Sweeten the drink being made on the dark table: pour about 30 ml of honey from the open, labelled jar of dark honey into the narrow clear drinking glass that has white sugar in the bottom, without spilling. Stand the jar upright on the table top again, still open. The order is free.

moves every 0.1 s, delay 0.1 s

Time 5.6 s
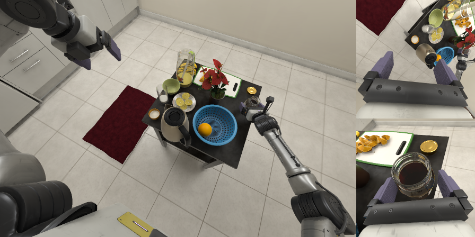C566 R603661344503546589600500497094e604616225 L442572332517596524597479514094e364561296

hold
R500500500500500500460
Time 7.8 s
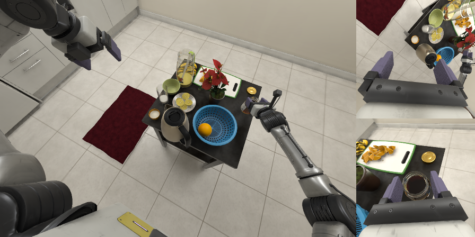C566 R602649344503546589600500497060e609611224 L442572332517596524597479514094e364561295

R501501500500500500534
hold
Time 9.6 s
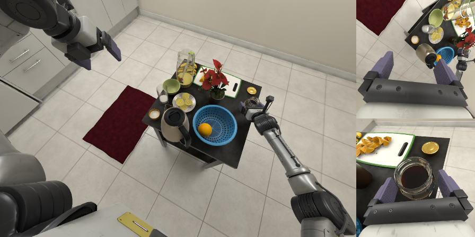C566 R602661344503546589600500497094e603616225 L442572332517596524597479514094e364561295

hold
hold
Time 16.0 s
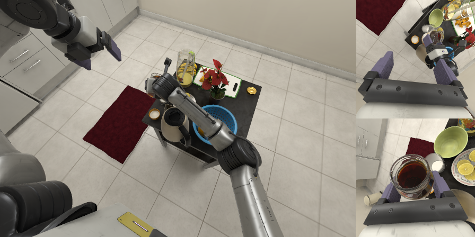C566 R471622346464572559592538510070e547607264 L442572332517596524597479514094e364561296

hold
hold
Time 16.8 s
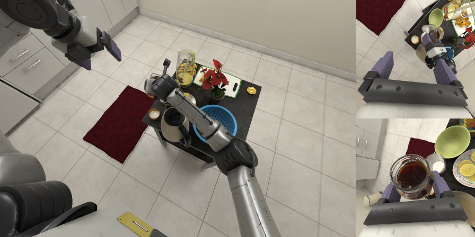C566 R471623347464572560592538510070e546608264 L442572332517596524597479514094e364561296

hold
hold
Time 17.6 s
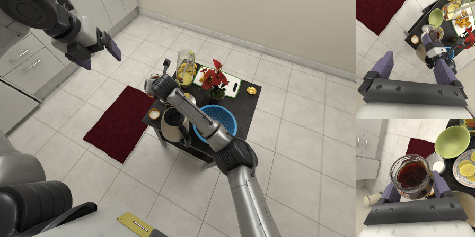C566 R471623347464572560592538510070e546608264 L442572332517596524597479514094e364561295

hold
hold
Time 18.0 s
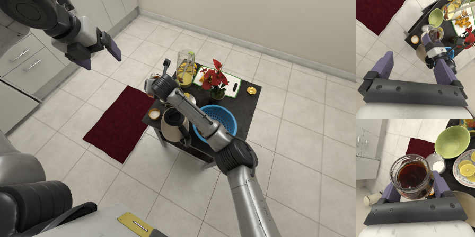C566 R471623347464572560592538510070e546608264 L442572332517596524597479514094e364561295

hold
hold
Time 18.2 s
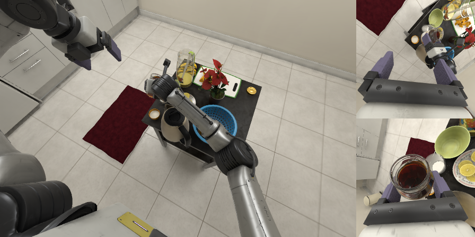C566 R471623347464572560592538510070e546608264 L442572332517596524597479514094e364561295

hold
hold
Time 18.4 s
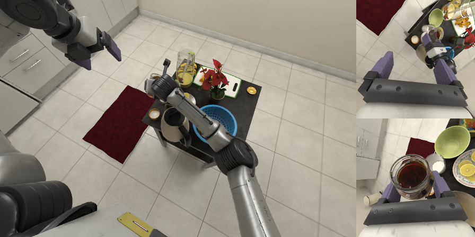C566 R471623347464572560592538510070e546608264 L442572332517596524597479514094e364561295

hold
hold
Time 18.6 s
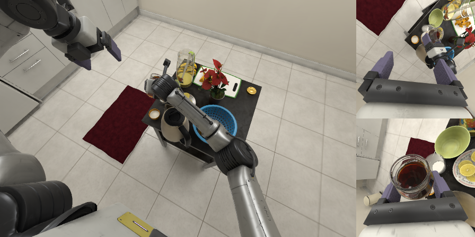C566 R471623347464572560592538510070e546608264 L442572332517596524597479514094e364561295

hold
hold
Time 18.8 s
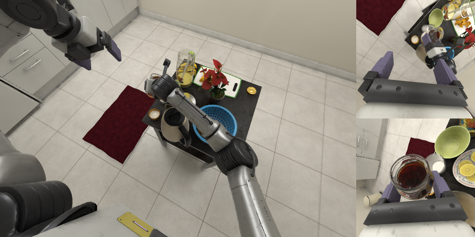C566 R471623347464572560592538510070e546608264 L442572332517596524597479514094e364561295

hold
hold
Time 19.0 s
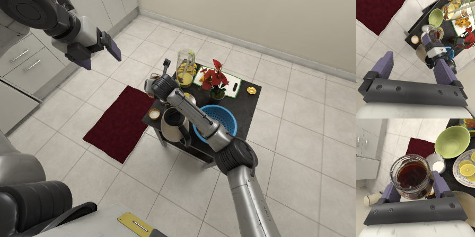C566 R471623347464572560592538510070e546608264 L442572332517596524597479514094e364561295

hold
hold
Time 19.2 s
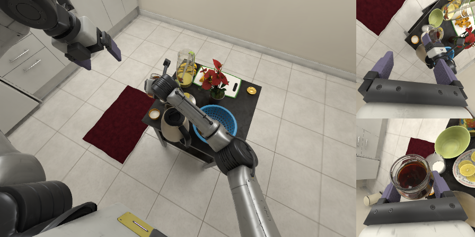C566 R471623347464572560592538510070e546608264 L442572332517596524597479514094e364561295

hold
hold
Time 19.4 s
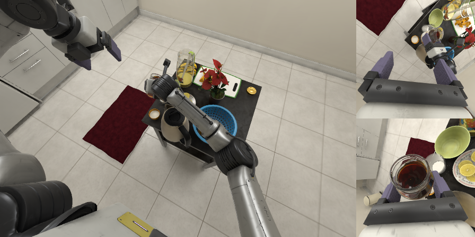C566 R471623347464572560592538510070e546608264 L442572332517596524597479514094e364561295

hold
hold
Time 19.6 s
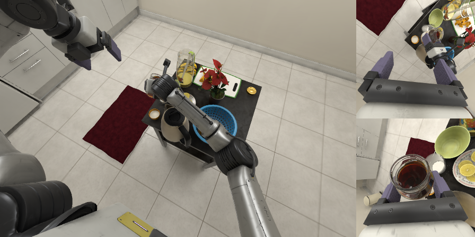C566 R471623347464572560592538510070e546608264 L442572332517596524597479514094e364561295

hold
hold
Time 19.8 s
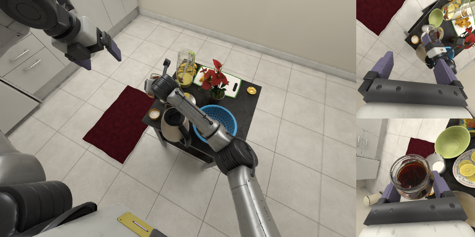C566 R471623347464572560592538510070e546608264 L442572332517596524597479514094e364561295

hold
hold
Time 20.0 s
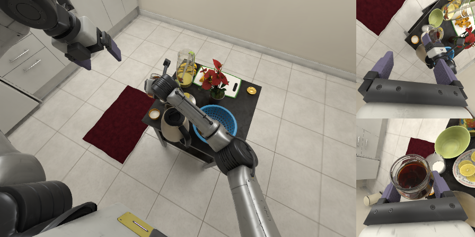C566 R471623347464572560592538510070e546608264 L442572332517596524597479514094e364561295

hold
hold
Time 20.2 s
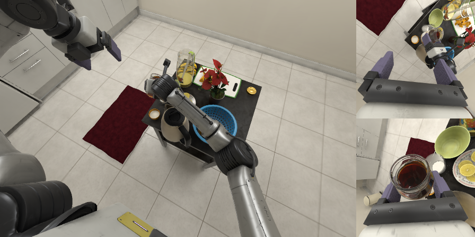C566 R471623347464572560592538510070e546608264 L442572332517596524597479514094e364561295

hold
hold
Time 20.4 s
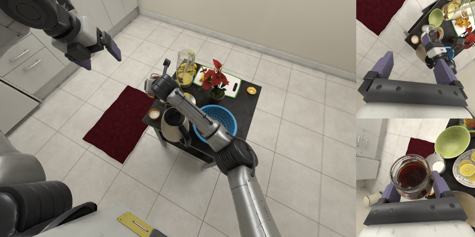C566 R471623347464572560592538510070e546608264 L442572332517596524597479514094e364561295

hold
hold
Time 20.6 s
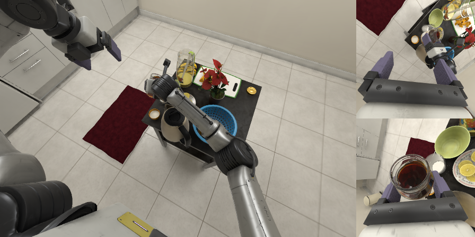C566 R471623347464572560592538510070e546608264 L442572332517596524597479514094e364561295

hold
hold
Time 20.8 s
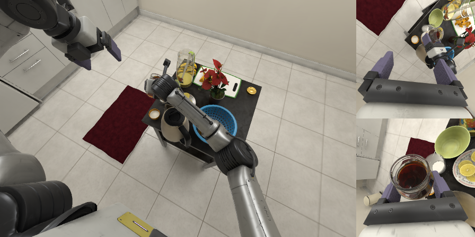C566 R471623347464572560592538510070e546608264 L442572332517596524597479514094e364561295

hold
hold
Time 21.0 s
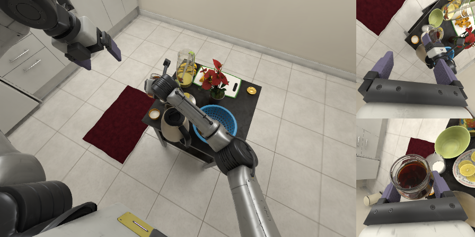C566 R471623347464572560592538510070e546608264 L442572332517596524597479514094e364561295

hold
hold
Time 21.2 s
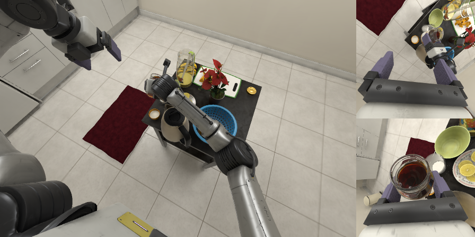C566 R471623347464572560592538510070e546608264 L442572332517596524597479514094e364561295

hold
hold
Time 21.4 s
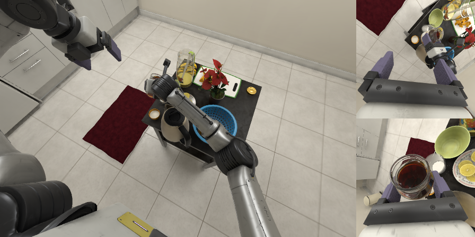C566 R471623347464572560592538510070e546608264 L442572332517596524597479514094e364561295

hold
hold
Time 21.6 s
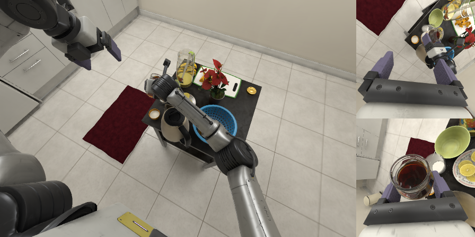C566 R471623347464572560592538510070e546608264 L442572332517596524597479514094e364561295

hold
hold
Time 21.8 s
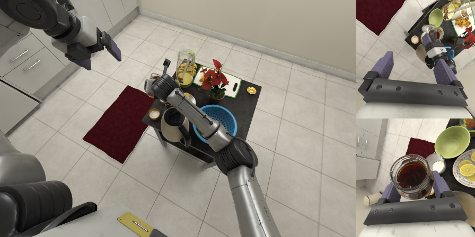C566 R471623347464572560592538510070e546608264 L442572332517596524597479514094e364561295

hold
hold
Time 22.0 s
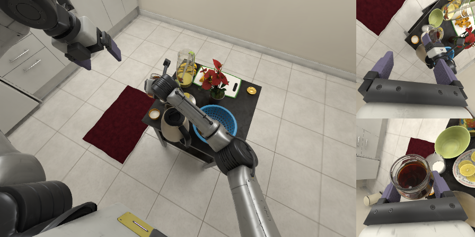C566 R471623347464572560592538510070e546608264 L442572332517596524597479514094e364561295

hold
hold
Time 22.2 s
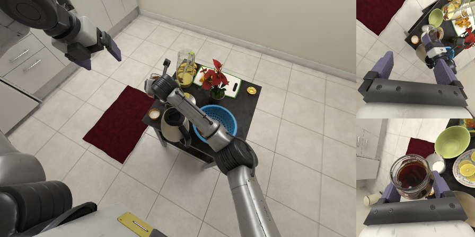C566 R471623347464572560592538510070e546608264 L442572332517596524597479514094e364561295

hold
hold
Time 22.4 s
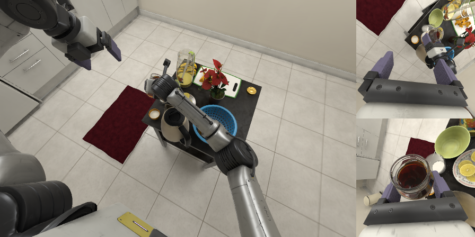C566 R471623347464572560592538510070e546608264 L442572332517596524597479514094e364561295

hold
hold
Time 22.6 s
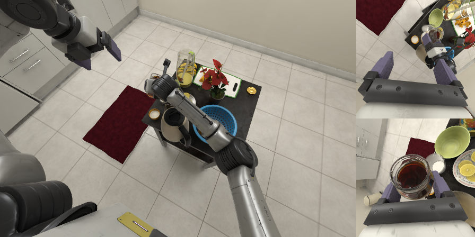C566 R471623347464572560592538510070e546608264 L442572332517596524597479514094e364561295

hold
hold
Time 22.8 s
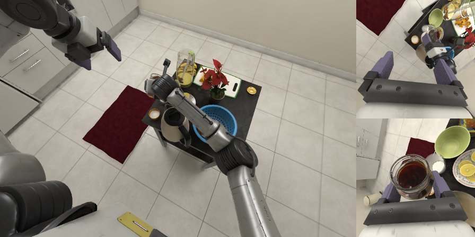C566 R471623347464572560592538510070e546608264 L442572332517596524597479514094e364561295

hold
hold
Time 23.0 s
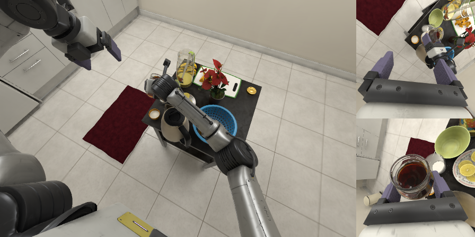C566 R471623347464572560592538510070e546608264 L442572332517596524597479514094e364561295

hold
hold
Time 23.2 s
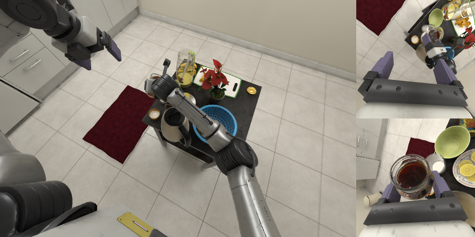C566 R471623347464572560592538510070e546608264 L442572332517596524597479514094e364561295

hold
hold
